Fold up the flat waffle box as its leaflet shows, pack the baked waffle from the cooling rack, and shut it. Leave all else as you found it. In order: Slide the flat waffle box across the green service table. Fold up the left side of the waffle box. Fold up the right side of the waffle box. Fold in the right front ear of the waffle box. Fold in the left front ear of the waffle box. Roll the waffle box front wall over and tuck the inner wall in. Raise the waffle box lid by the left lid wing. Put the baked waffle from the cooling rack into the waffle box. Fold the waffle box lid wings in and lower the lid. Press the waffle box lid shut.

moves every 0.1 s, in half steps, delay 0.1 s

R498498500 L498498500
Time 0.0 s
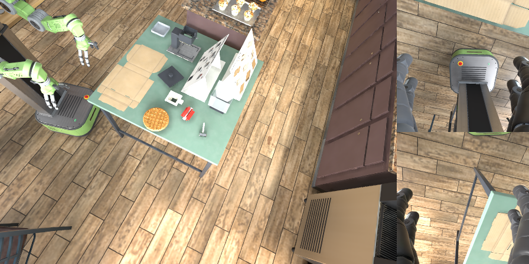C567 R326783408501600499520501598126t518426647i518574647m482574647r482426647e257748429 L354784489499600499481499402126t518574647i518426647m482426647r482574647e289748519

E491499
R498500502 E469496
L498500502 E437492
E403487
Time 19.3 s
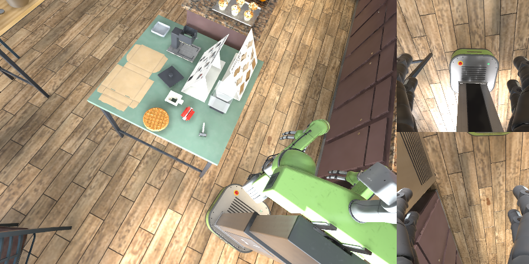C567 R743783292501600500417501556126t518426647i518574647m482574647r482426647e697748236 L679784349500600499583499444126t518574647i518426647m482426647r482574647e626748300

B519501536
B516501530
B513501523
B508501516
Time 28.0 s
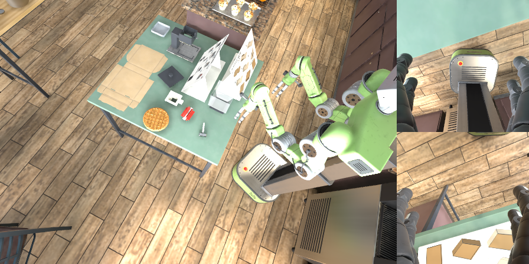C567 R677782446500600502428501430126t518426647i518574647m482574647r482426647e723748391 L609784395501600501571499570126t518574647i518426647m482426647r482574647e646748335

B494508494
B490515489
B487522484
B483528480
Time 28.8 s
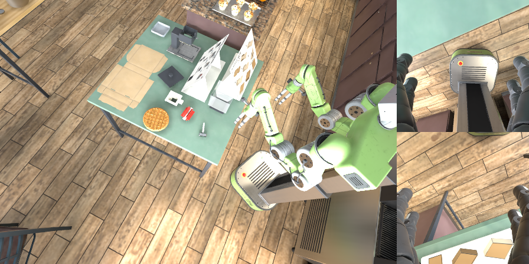C567 R682783428500600501422501438126t518426647i518574647m482574647r482426647e722748365 L609784384501600500578499563126t518574647i518426647m482426647r482574647e639748317

B470551464
B468555461
B466557459
B465559457
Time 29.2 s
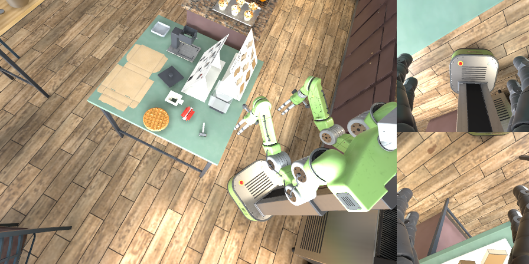C567 R685783409500600501416501445126t518426647i518574647m482574647r482426647e719748344 L608784371501600500583499555126t518574647i518426647m482426647r482574647e632748304

B464562456
B463563456
B463564455
B463564454
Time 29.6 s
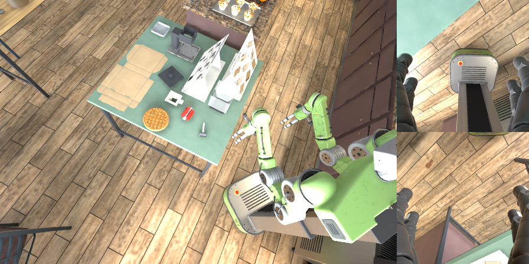C567 R686783378500600501409501458126t518426647i518574647m482574647r482426647e708748306 L604784353501600500591499543126t518574647i518426647m482426647r482574647e616748281

B463564454
B463563455
B465561457
B466559459
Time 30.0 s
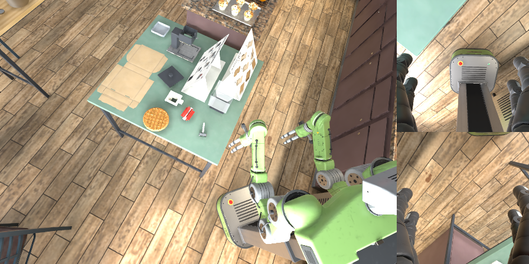C567 R682783350501600501404501471126t518426647i518574647m482574647r482426647e695748277 L598784336501600500595499530126t518574647i518426647m482426647r482574647e600748263

B467555461
B469552463
B471549465
B474545468
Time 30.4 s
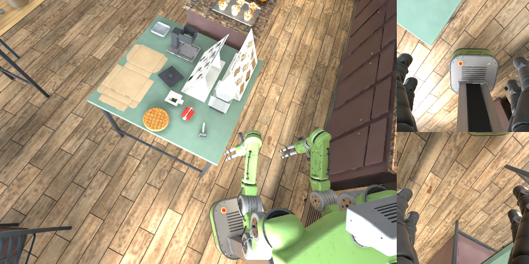C567 R676783330501600501402501481126t518426647i518574647m482574647r482426647e684748258 L591784324501600500598499520126t518574647i518426647m482426647r482574647e589748253

B476540471
B479535475
B482529479
B486523483
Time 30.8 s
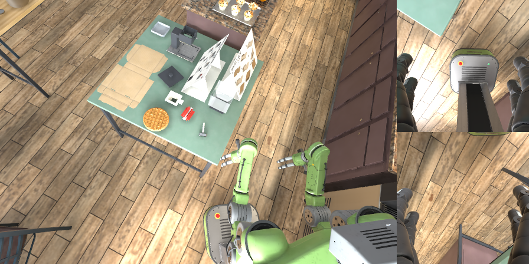C567 R670783313501600501401501489126t518426647i518574647m482574647r482426647e671748241 L585784315501600500599499511126t518574647i518426647m482426647r482574647e576748244

B489518487
B492512491
B496506495
B499505496
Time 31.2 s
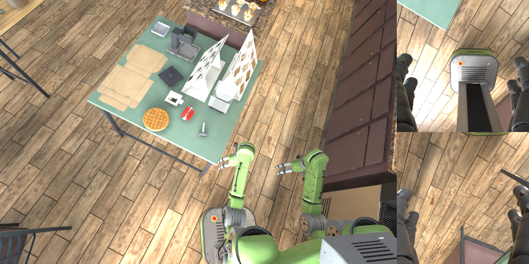C567 R667783305501600501400501494126t518426647i518574647m482574647r482426647e665748233 L581784310501600500600499507126t518574647i518426647m482426647r482574647e570748240

B500510492
B500519485
B500529477
B500538469
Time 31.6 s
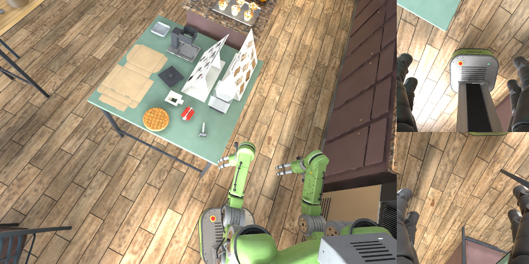C567 R667783304500600500400500496126t518426647i518574647m482574647r482426647e662748231 L581784311500600499600500505126t518574647i518426647m482426647r482574647e567748241

B500546462
B501553457
B502558453
B502562449
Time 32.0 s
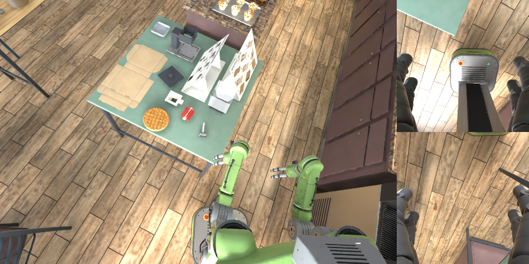C567 R656783296501600501400501509126t518426647i518574647m482574647r482426647e640748225 L572784314501600499600499492126t518574647i518426647m482426647r482574647e548748248

B502565447
B502566446
B502566447
B502564448
